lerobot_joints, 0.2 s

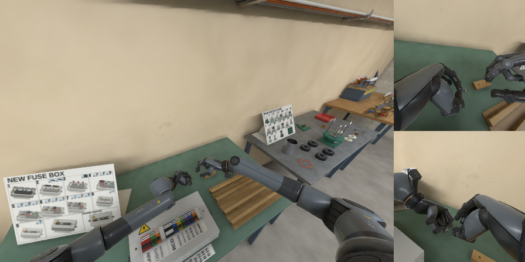R joints 20 56 -36 96 111 -25 -27, 586 -157 967, 7 64 -77, 84 38 39, 16, tips 17 30 123, 25 63 124, 6 63 124, -13 40 67. L joints 39 24 -69 76 28 -22 103, 594 -106 900, -10 -81 -58, -96 -7 26, 0, tips 17 -38 107, 24 -52 109, 6 -44 65, -13 -42 58. Torso joints 792. Base. Head -14 34. Camera 135 -22 1565, 80 -20 -56, -25 -97 0
{"right_j1.pos": 20.1, "right_j2.pos": 55.7, "right_j3.pos": -35.9, "right_j4.pos": 96.1, "right_j5.pos": 111.3, "right_j6.pos": -25.5, "right_j7.pos": -26.9, "right_grip.pos": 17, "right_thumb_x.pos": 17.1, "right_thumb_y.pos": 30.4, "right_thumb_z.pos": 123.2, "right_index_x.pos": 24.9, "right_index_y.pos": 62.8, "right_index_z.pos": 124.5, "right_middle_x.pos": 5.6, "right_middle_y.pos": 63.5, "right_middle_z.pos": 124.3, "right_ring_x.pos": -13.1, "right_ring_y.pos": 40.2, "right_ring_z.pos": 66.5, "left_j1.pos": 39.0, "left_j2.pos": 23.6, "left_j3.pos": -68.9, "left_j4.pos": 75.9, "left_j5.pos": 28.3, "left_j6.pos": -22.3, "left_j7.pos": 102.8, "left_grip.pos": 0, "left_thumb_x.pos": 17.4, "left_thumb_y.pos": -37.9, "left_thumb_z.pos": 106.9, "left_index_x.pos": 24.3, "left_index_y.pos": -51.6, "left_index_z.pos": 108.7, "left_middle_x.pos": 5.6, "left_middle_y.pos": -44.1, "left_middle_z.pos": 64.7, "left_ring_x.pos": -13.4, "left_ring_y.pos": -42.1, "left_ring_z.pos": 58.4, "t1.pos": 791.8, "forward.pos": 0.0, "left.pos": 0.0, "turn_left.pos": 0.0, "pan.pos": -14.4, "tilt.pos": 34.3}

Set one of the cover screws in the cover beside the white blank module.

{"right_j1.pos": 20.0, "right_j2.pos": 54.1, "right_j3.pos": -36.6, "right_j4.pos": 95.4, "right_j5.pos": 110.5, "right_j6.pos": -24.7, "right_j7.pos": -27.8, "right_grip.pos": 16, "right_thumb_x.pos": 17.1, "right_thumb_y.pos": 30.9, "right_thumb_z.pos": 123.2, "right_index_x.pos": 25.1, "right_index_y.pos": 63.5, "right_index_z.pos": 124.5, "right_middle_x.pos": 5.6, "right_middle_y.pos": 63.2, "right_middle_z.pos": 124.3, "right_ring_x.pos": -13.1, "right_ring_y.pos": 40.3, "right_ring_z.pos": 67.0, "left_j1.pos": 39.0, "left_j2.pos": 23.6, "left_j3.pos": -68.9, "left_j4.pos": 75.9, "left_j5.pos": 28.1, "left_j6.pos": -22.4, "left_j7.pos": 102.8, "left_grip.pos": 0, "left_thumb_x.pos": 18.3, "left_thumb_y.pos": -40.0, "left_thumb_z.pos": 106.3, "left_index_x.pos": 24.4, "left_index_y.pos": -48.1, "left_index_z.pos": 106.5, "left_middle_x.pos": 5.6, "left_middle_y.pos": -44.1, "left_middle_z.pos": 64.6, "left_ring_x.pos": -13.2, "left_ring_y.pos": -41.4, "left_ring_z.pos": 59.0, "t1.pos": 791.8, "forward.pos": 0.0, "left.pos": 0.0, "turn_left.pos": 0.0, "pan.pos": -14.4, "tilt.pos": 34.3}
